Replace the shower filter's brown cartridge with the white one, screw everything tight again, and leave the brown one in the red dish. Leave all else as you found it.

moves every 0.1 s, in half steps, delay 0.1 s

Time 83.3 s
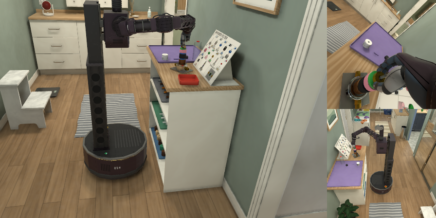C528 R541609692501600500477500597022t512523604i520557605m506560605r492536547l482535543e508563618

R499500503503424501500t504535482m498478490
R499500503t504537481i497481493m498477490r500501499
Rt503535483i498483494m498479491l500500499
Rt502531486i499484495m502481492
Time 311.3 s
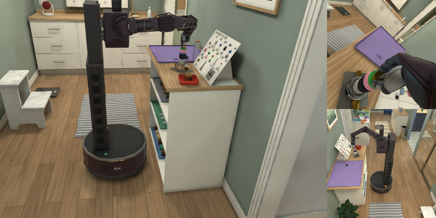C528 R542609692500600500506500600022t515523604i520557605m506557605r492534551l483533546e505557613

R497498504502596499500t499527489i497488496m499487495r500500498l500500498e471422502
R500498504500588500500t498518494i498493498m503490497r500500498e484444513
R500500504500590500500t498512497i499496499m501493498r500501498l500501498e502486512
R502500503500596500500t499508498i499498500m500495499e517512518
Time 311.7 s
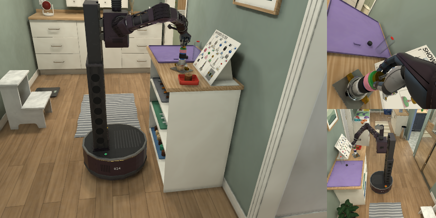C528 R542609692501600500565500576022t511522604i520556605m505558605r492534549l482533544e502546614

R501498502502604499500t500506499i499499500m500496499
R501500502500614500500t501509498i499498500m500494498r499501499l500501500
R500500504500624500500t502515496i499494499m500491497e522442609
R500502504500628500500t503523492i498490497m499487495r499501500e501406646
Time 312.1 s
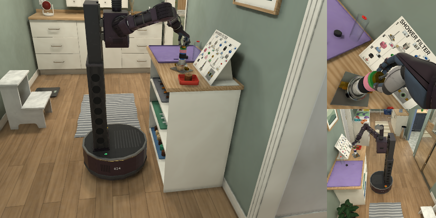C528 R542609691500600500599500513024t511521604i520557605m506559605r492535547l482535543e507543627

R499500503497630499500t504527490i498488496m499485494r500501500e478392670
R500498500497630499500e477430655
R500496500499616498500t503518495i499492498m500489497e485470621
R498498501500568500500t500504499i500498499m500497499
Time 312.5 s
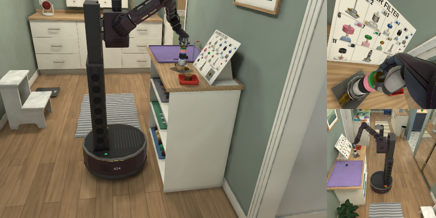C528 R542609691500600499573499431022t511522604i520556605m505559605r492536547l482535543e504529656

R498498501500510500500t500498500i500502500m500501500r500499500
R496498500500444500500t500496500i500504500m500503500e489486465
R496498500500396500500t500493500i500508500m500507500r500499501l500500501
R494498501501374502500t501493500i500508500m500507500r500500502l500500502e500516376
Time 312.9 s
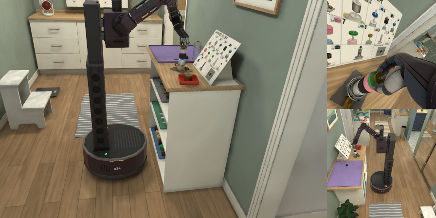C528 R542609691501600499583499444030t511518604i521560605m505562605r492535548l482535543e502527652

R494500501501368502500m500504500r500499505l500498504e518566339
R497500499503370501500t502498500r500500504l500499502e513594335
R501500497502374499500l501498503
R499498498501386497500r500500502l501499503
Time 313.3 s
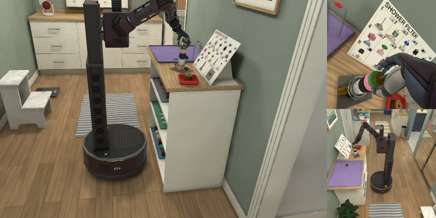C528 R542609691500600499598500518040t512513604i520565605m505566605r492534552l482534546e504540623

R497498502501396497500
R497498502502402499500r500500502
R501500502503408501500l500500501e504564461
R503498501503410501500r500500501e517592470
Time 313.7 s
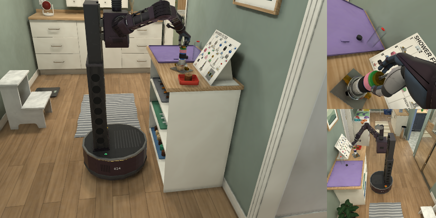C528 R542609692501600499563500578040t512513604i520565605m505566605r492534554l482533549e502548613

R502500499503402501500e527608487
R499500498502390499500r500499501
R497500499500380500500t500505501i499495501m500495500
R497498504500372500500e544524574
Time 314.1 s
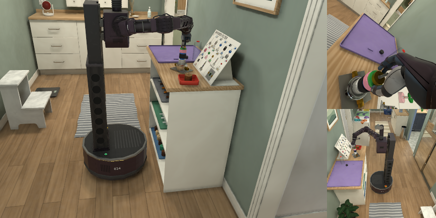C528 R542609692500600500498500600040t512513604i520565605m505566605r492534555l482533550e509565615

R498498505503396501500t500512500i500488500m500488500e538498575
R500498504502446499500t501515497i499493499m500493498r500500499
Rt500504500i500496500m500496500r499500500e503482514
R497500499497500499500t501515496i499492498m500495498r500500499
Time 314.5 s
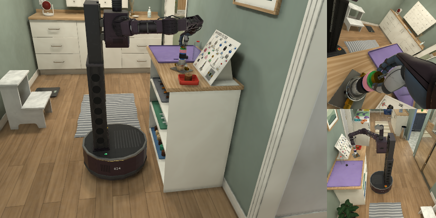C528 R541609693500600502444498583025t513520605i520558606m505558605r492534555l482533550e513564625

R497500502498530501500t502528489i498484495m500486495r500500498l500500498
R497500502497576499500t504536483i498479493m500482492l501500498
R496498500499608498500t504531487i498483494m500486494r500500497e458470429
R497498502502614499500t504528489i498484495m499487495l501501498
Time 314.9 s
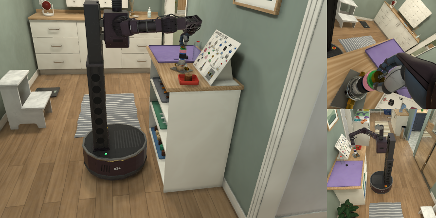C528 R541610693500600500474500596022t511522604i521557605m506557605r492534553l482533548e509561617

R496498505502608499500t506522492i497487496m499489496r500500498e460438465
R496498505502596499500t506517495i497490497m499492497r500500498l500500498
R496498505500590500500t506513497i497492498m500494498r500500498l500500498e474420510
R496498505500584500500t506509498i498494499m500496499r500500498e487450514
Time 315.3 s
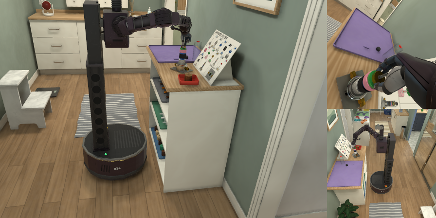C528 R542610692501600501544499590023t510521604i521557605m505557605r492534551l483533546e502548613

R496498505500588500500t506507498i499495499m500498499r500501498l500501498e505492513
R497498504499596498500t505507499i499496499l500501499e521520518
R497500504499604498500t506509498i499494499m501496499
R498498505499616498500t505514497i498491498m500494498r500501500e529472580
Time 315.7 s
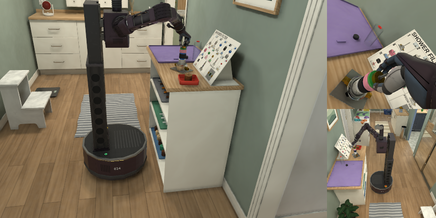C528 R543610691500600500588500547024t512520604i520558606m505557605r492534549l482534544e505548618

R497500506499624498500t505522494i498487497m500490497e515426622
R498500508497630499500t505525492i498486496m500489496r500501499e495396659
R498500505497630499500t506524492l500501499e478404670
R502498503496632497500t506520494i498488497m500491497e480442653
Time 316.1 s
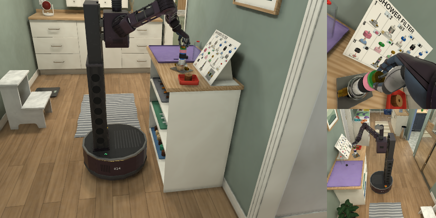C528 R542610690500600500594500465023t511522604i520557606m505557605r492535548l482534544e505531645

R502498503496608497500t506517495i498489497m500492497r499501499
R500498504497562499500t506515496i499491497m500493498
Rt506512497i499492498m500494498
Rt506511498i499493498m500495499r500500499
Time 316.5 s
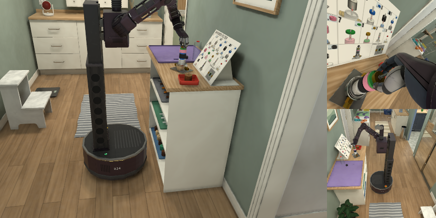C528 R541610690500600499557499418023t512521605i520557606m505557605r491536547l482535543e504529658

Rt505511498m500496499
Rt503509498i499494499m500497499
R500500504500498500500t501504499i500497499m500499499
R500500504500490500500t500499500i500501500m500501500r500500501
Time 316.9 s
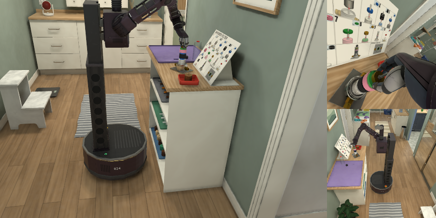C528 R541610690500600499557499418024t513521605i520558606m504558605r491536547l482535543e504529658

R502500503500452500500t500497500i500503500m500503500e490486474
R499498503500406500500t500495500i500505500m500505500
R497498502500378500500t500492500i500507500m501508500r500500502l500500502e495504393
R494498501500370500500t500494500m501506500r500500503l501498504e513552351
